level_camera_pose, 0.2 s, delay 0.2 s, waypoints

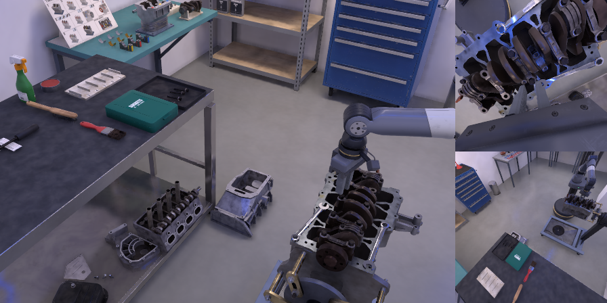R 339 827 955, 0 100 0, -71 0 -70, 21. Base. Camera 1864, 1 60 80, 100 -2 0
R585707489500600500429500430021 B500500500

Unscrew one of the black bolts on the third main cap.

R585709488500600500429500429021
